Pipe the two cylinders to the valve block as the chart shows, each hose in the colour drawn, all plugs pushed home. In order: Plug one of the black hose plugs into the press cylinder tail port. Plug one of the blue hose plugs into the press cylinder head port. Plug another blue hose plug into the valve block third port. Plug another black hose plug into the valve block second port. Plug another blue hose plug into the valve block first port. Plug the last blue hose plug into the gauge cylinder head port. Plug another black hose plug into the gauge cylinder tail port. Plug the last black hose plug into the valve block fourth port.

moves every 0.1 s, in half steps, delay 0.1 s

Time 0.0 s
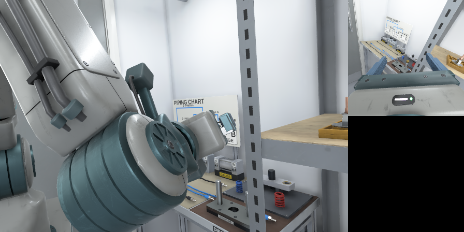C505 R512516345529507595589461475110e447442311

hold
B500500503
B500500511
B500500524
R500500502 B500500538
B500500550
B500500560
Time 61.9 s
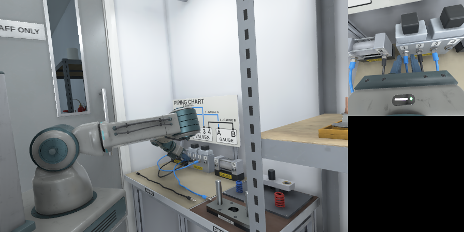C505 R510582541557565550562506422024e508520432

R487448447500510500500e511468467
R489440409498528500500e511462463
R499446378498548500500e509462463
R505458361496562500500e505470471
R513474356496568500504e500456478
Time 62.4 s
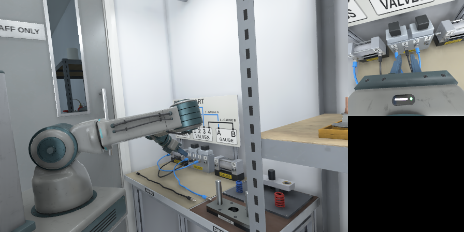C505 R508570521567565537544506410024e510512424

R515486354496570500500e487422489
R517492354496572498504e477392492
R517498354496572500500e467386493
R517504358496572502500e461392494
R517512358496572502500e461406492
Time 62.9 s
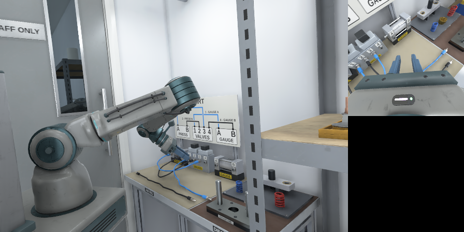C505 R511568486575566492486504401029e505489420

R519524364496572502500e480448484
R524540369498572502500e507498471
R530560389498564504500e527536467
R535576418498548502500e532556477
R532576453498528502500e525558492
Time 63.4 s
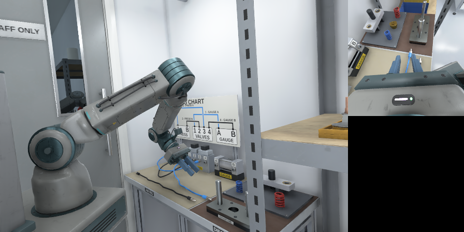C505 R518580453555567450432501426029e506488414

R526564481e518548500
R516540497500502500500
R506518501
hold
R500500500
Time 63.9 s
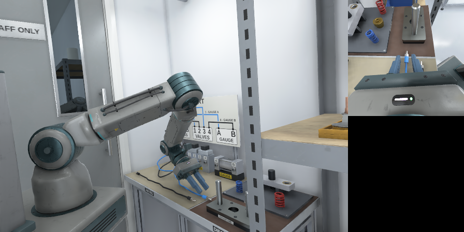C505 R522589451552567447429500430029e509495415

hold
R500502500
R507514493500494500500
R513528487498488500500
R511526487
R503516494500496500500
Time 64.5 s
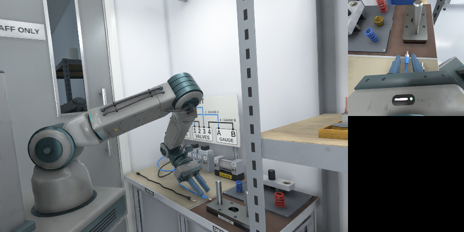C505 R524593449555567450432500426029e509497414

R500508500
R500508500
R500508500
R500508500
hold
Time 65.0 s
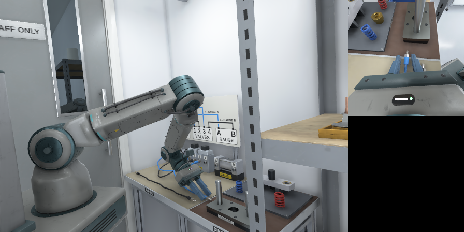C505 R524595449555567450433500426029e510498414

hold
hold
R500504500500500502495
Re503508494
hold
hold
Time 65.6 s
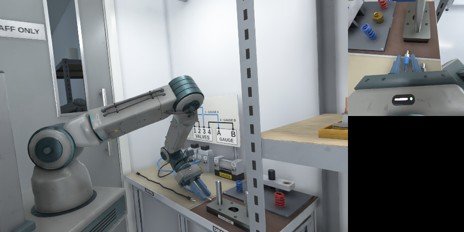C505 R524595449555567450433500426025e510499414

hold
R500504498500500500475
hold
hold
hold
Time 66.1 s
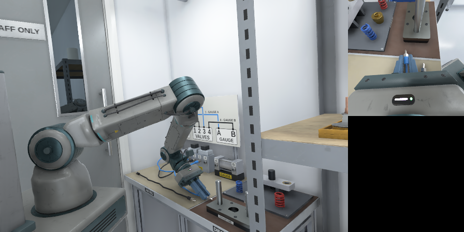C505 R524595449555567450433500426013e510499414

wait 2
R500478500
R502452504500496502500
R506420520500482502500e482438480
R509410535498466502500e476430480
R513422549496450500500e474434484
R513446557494440501500e477448488
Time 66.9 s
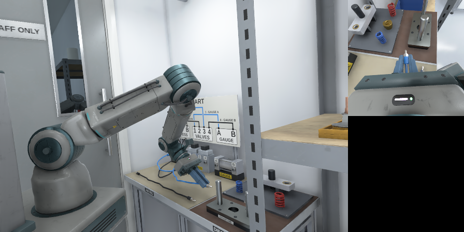C505 R526578455564567462450498414013e505484410

R512470563494436501500e483466492
R512480567494436501500e489474489
R512490569494436501500e493482487
R513496571494436501500e497488484
R511504571496436500500e499494484
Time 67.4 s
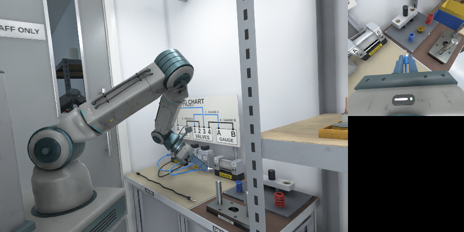C505 R529573472575566497503493400013e503478408

R509508575496434498500e502500484
R509514579496434498500e507508485
R514520581496436498500e511518489
R519528577498446498500e516528497
R522536568498458498500e519538506
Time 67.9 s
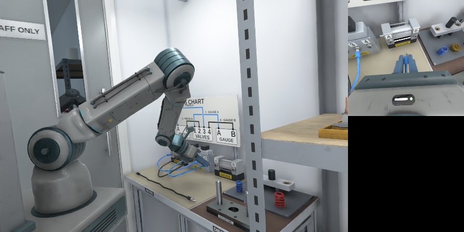C505 R531576489569565531550488414013e504481406

R521538552500476500500
R519534534500490500500
R512520517
hold
hold
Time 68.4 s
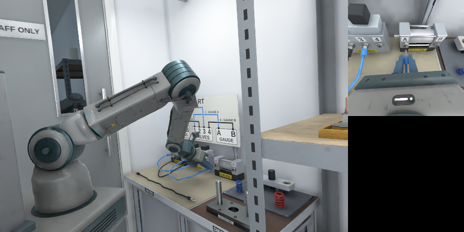C505 R535583499564565541562487423013e507488409

hold
R507498505
R509496513502500500500
R511498515
R509500511
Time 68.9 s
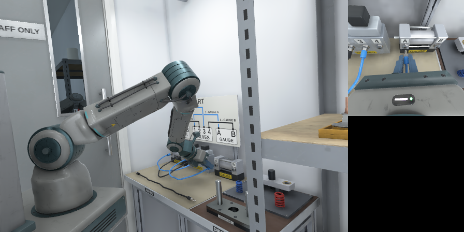C505 R537583501564565541562488422013e507488410

R511500509
R511500509
R509500507
hold
hold
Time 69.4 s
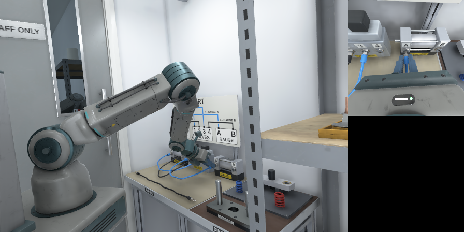C505 R539583502564565541562488422013e507488411

hold
R511500509
R519500514
R524502516502500498500
R526502518e506518503
R524502518
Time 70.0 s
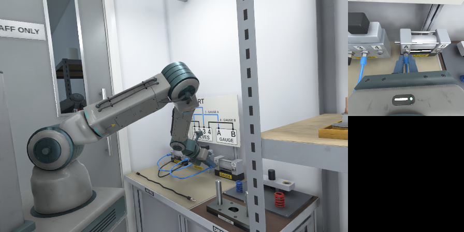C505 R540583503564565541562488422013e507489412

hold
hold
R511500509
R506500503502500498500
R502500502500500500500
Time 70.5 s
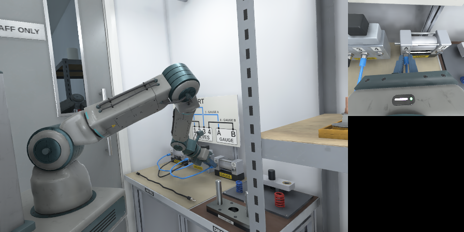C505 R540583504564565541562488422013e507489412

R500500498
R498500498
hold
hold
R498500500500500500511
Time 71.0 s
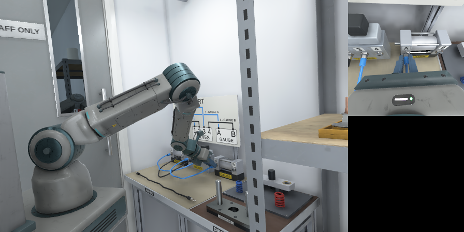C505 R540583504564565541562488422013e507489412

hold
hold
hold
R495488492
R486468479500504500500
R472454458502518502500e482456484
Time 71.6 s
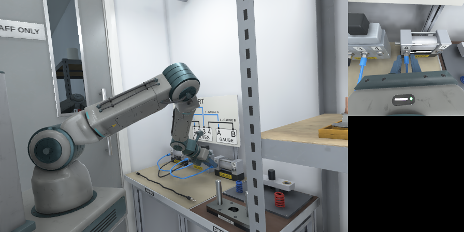C505 R540582503564565541562488422024e506486410

R458456438502542504500e480458496
R453472422504560504503e483470512
R450484416504570504500e486482523
R450494414504570504503e490494527
R448502414504570502500e495502529
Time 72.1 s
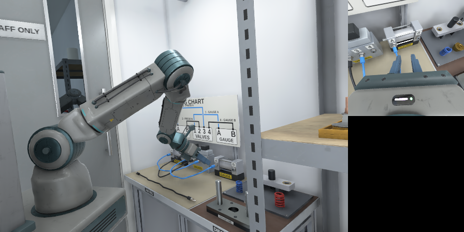C505 R528574483574567510519493402028e502479412

R446506415504572502500e499510528
R444512415506572501500e502516526
R444520415506572499500e508524521
R446528415504570500500e512532519
R449538422504566500503e515540515
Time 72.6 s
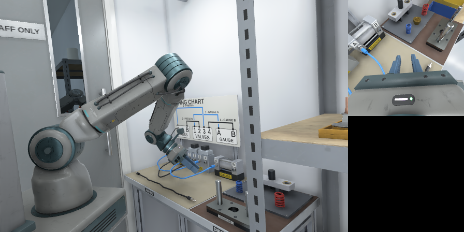C505 R516576464569568474466498406028e503483417

R457548428504560500500e517546510
R469556443502546498500e521550506
R485552463
R494540482
R499520494
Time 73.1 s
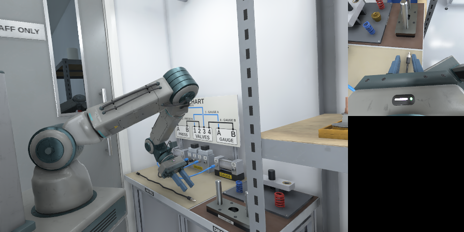C505 R508589450555568452434500425031e507493419

hold
hold
hold
R506512495
R509524493500502500500
R509526493
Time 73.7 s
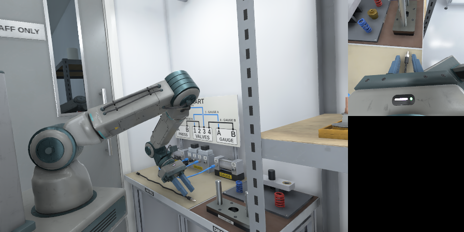C505 R509592449555568451434500425031e508495419

R504516498
R500508500
R500506500
R500508500e506512495
R500508500e506512495
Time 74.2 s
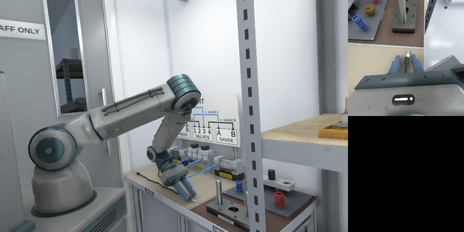C505 R509595449555568451433500425031e508497419

Re502506500
R500504500
hold
R500504500500500502493
hold
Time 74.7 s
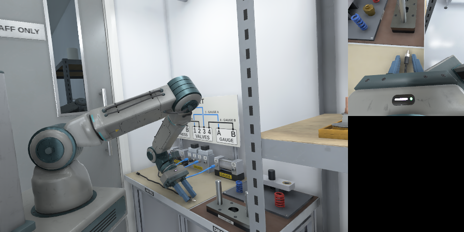C505 R509595449555568451433500425025e508497419

hold
hold
R500504498500500502476
hold
hold
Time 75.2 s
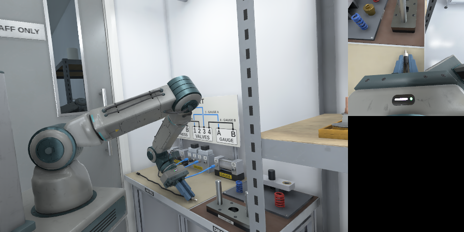C505 R509595449555568451434500425013e508497419

R500504498500500500500
hold
hold
R506478501500498502500
R515454509500490502500e492464481
R534444523496470502500
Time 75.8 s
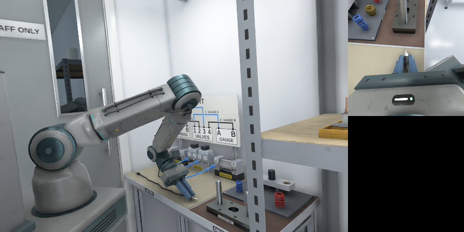C505 R511591450556568453436500424013e508494418

R551454533492448505500
R562466542490436505500e485452473
R562478542490432503500e491462467
R562488542490430501500e493472465
R562492544490430501500e494474460
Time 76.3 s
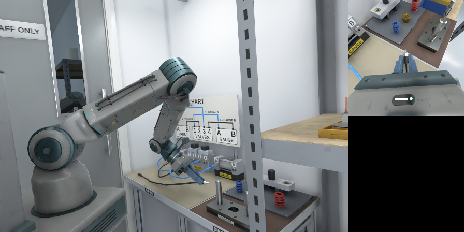C505 R527583461572567484488490401013e505483411

R562494544490430499500e494476458
R560496543490432499500e496480454
R558498543492430497500e496484452
R558498543492432497500e497488450
R558498543492436497500e500496456
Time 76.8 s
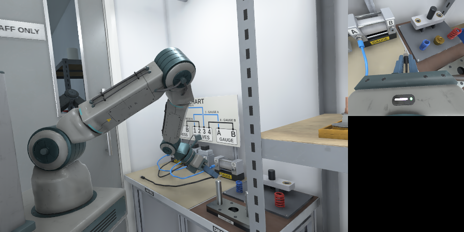C505 R541582472572566522544481412013e504479400

R556502541494444497500e505504465
R548506536498464498500e508514483
R539510529e508516503
R524506520
hold
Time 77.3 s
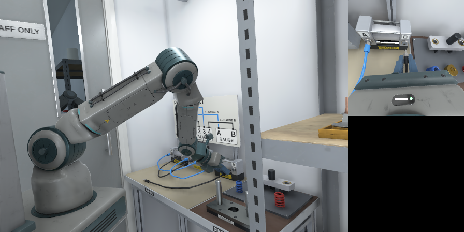C505 R551583479567566535561479424013e505481398

hold
hold
R500502500
hold
hold
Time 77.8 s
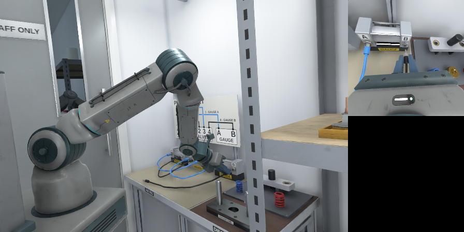C505 R551583479567566535561479424013e505481398

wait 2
R505498506
R511498511
R513498513
R511500511
R511498509500500498500
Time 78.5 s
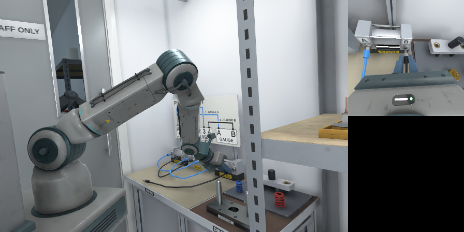C505 R553583481567566535561479424013e505482400

R511500509
R509500507
hold
hold
R511502509
R518502516
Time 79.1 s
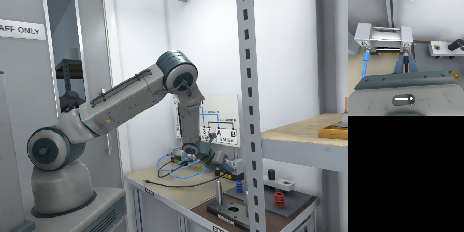C505 R554583482567565535561478423013e505482401

R522502520502500498500
R524502522
R524502520504498496500
hold
hold
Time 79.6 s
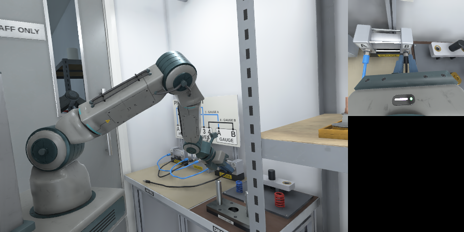C505 R555583483567566534560479423013e505482402

R517502512502498498500
R513502509
R515504513504498496500
R520504516507496491500
R520506518509496489500
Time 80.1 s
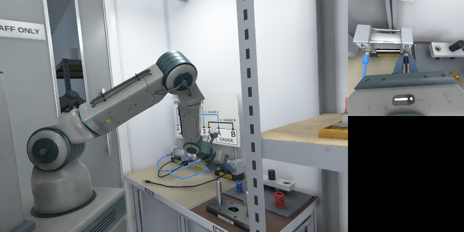C505 R555583483568564535560479423013e506483402

R520506518507496491500
R520504518502498498500
R520504516496500504500e501502510
R520502516493500509500e496494520
R520500516493502509500e492488527
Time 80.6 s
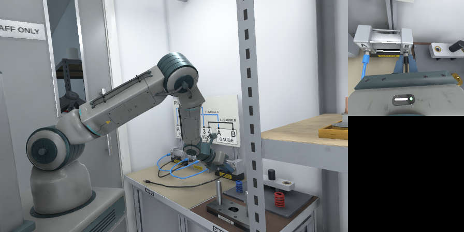C505 R555583483567565535560478423013e505482402

R515500515495502507500
R513500513496502504500
R513502511504498498500
R513504513509496489500
R513504513509496489500
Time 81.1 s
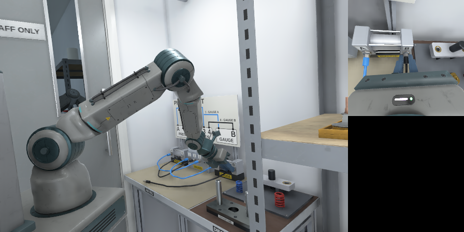C505 R556583484565569532561479423013e505481404

hold
hold
R509502509
R505502506504498496500
R500502502
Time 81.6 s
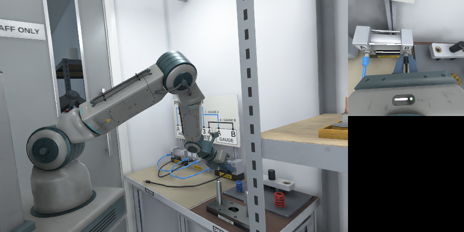C505 R556583484567566534560478423013e505482403

R498502500502498498500
hold
hold
R498502500500500502511
hold
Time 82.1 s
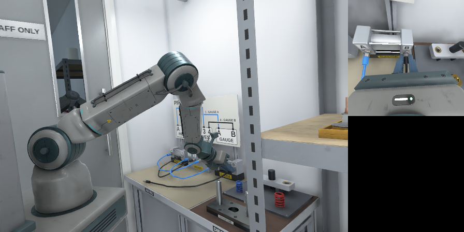C505 R556583484567566535561479423024e505482402

R500498500500500500500
hold
R490490499
R474472498
R448458503502486500500
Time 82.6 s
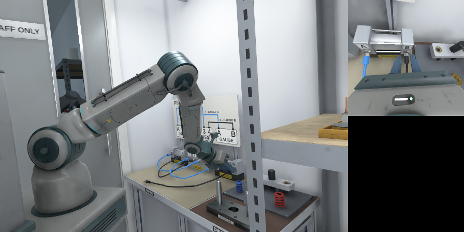C505 R554581483567566535561479423024e504480402

R417460512504464504500
R395472518505446506500e484472437
R384480523505436508500e495496424
R380490525503434508503e508522417
R380496525503432510500e515538420
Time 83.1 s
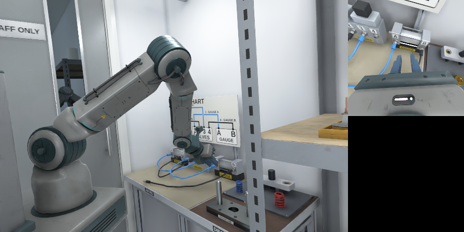C505 R532574487547566558585483450024e501475387

R380500527503432510500e514542438
R380502525503432510500e511532463
R380504525503432510503e507516491
R382508523501434510500e502498522
R382512523499434508500
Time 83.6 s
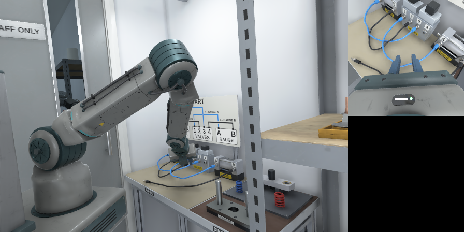C505 R499575493499567574599491510030e503480381

R382516523499432508500e490466585
R382520523497432508500
R388524523497434508500
R393534520495438507500e482486626
R407544519495448507500e489508616
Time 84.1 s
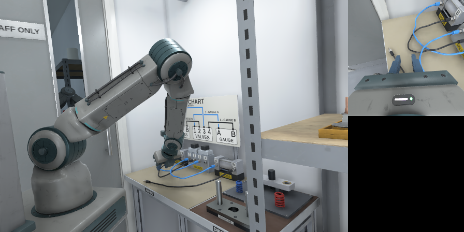C505 R471580498456567559579498562030e500474406

R431548516496466504500e496522589
R457546510498484502500e503528556
R480532504e503520530
R494516503
hold
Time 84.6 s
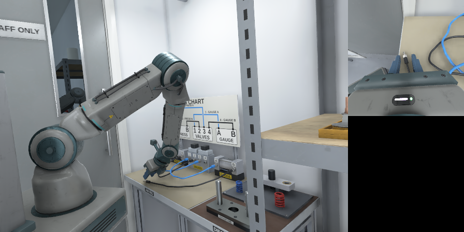C505 R460589501446567550568500573030e500479420

R500500500
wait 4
R500498500
hold
hold
hold
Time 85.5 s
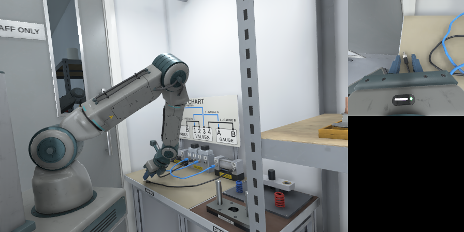C505 R460589501446567550568500573030e500479420

R496514502500498500500
R492524505500496500500
R492526505
R496516502
R498510500
R500506500
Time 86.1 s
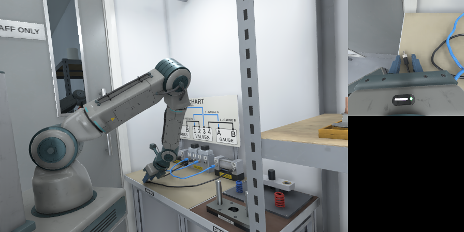C505 R459594502445567549567500574030e502483422

R500506500
R500508500
hold
hold
R500506500500500500494
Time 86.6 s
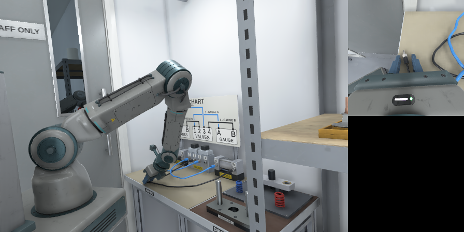C505 R459594502445567550567500574030e502484422

hold
hold
hold
R500506500498500498475
hold
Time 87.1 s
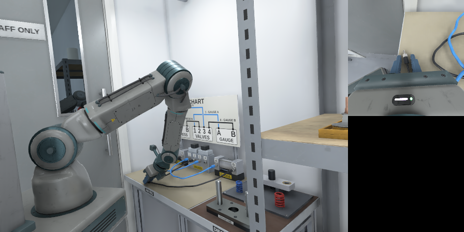C505 R459594502445567550567500574013e502484422

hold
R500506500500500500500
hold
hold
R502478502
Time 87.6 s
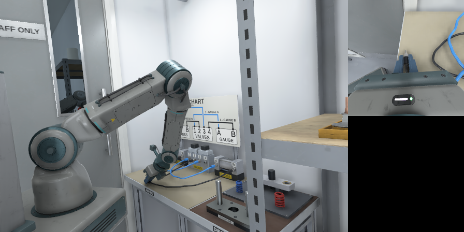C505 R459594502445567550567500574013e502484422

R508450503500504500500
R523420506500520500500
R539414508502540500500
R555426511502556498500
R561450512502564498500
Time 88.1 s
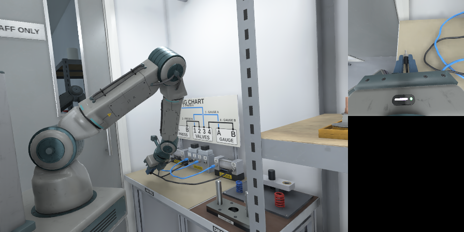C505 R466578504459567561582499557013e498472411

R567472512502568500500
R569482512502568500500e576644372
R575486511502568498500
R578490513502568496500
R580496513502570496500
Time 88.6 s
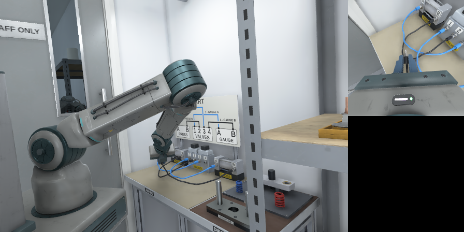C505 R482573506495567574600498508013e512499386

R583500510502570496500e519582514
R584504512502568496500e513560537
R584510512502568496500e509546555
R588516514500568496500e506536568
R588520516500566496500e503532576
